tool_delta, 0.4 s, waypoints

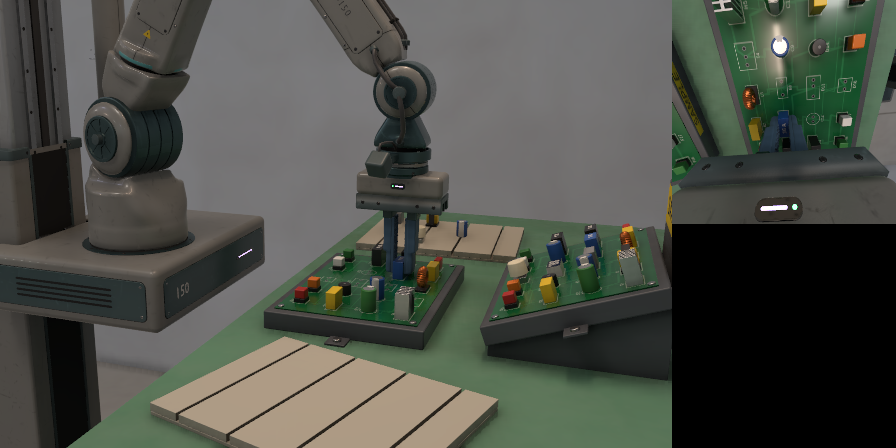R 86 284 940, 0 100 1, -94 0 34, 13. Camera 327, 0 24 97, 100 -1 0

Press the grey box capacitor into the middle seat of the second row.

R500500500500500500515
